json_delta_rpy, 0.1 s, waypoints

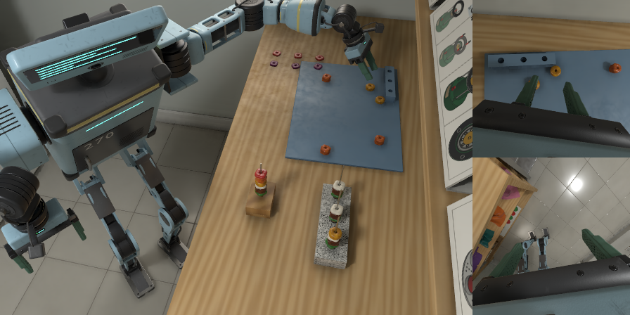R 431 -291 243, 0 0 -100, 0 -100 0, 110. L 388 814 112, 53 22 -82, 40 -92 1, 48. Base. Camera 1048 -246 1055, -53 38 -76, 62 78 -4

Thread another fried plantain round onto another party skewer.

{"right": {"position": {"x": 0.1, "y": -0.1, "z": -0.7}, "rotation": {"roll": 0.0, "pitch": 0.1, "yaw": 0.0}}, "left": {"position": {"x": -13.9, "y": 33.6, "z": -46.7}, "rotation": {"roll": 0.2, "pitch": 0.2, "yaw": 0.6}}, "base": {"forward": -0.4, "left": -0.2, "turn_left": 0.0}}
